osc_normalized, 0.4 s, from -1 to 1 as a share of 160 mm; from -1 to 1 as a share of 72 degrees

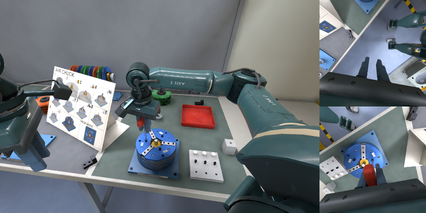R 450 -249 151, 2 -4 -100, 86 51 0, 17. L 399 31 259, 0 0 -100, -96 27 0, 22. Base. Head -37 34. Camera 99 -53 520, 66 -50 -57, -60 -80 0

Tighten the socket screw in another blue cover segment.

[0.015, -0.002, 0.005, -0.005, -0.002, -0.675, 0.99, 0.000, 0.000, 0.000, 0.000, 0.000, 0.000, 0.60, 0.000, 0.000, 0.000, 0.000, 0.000]
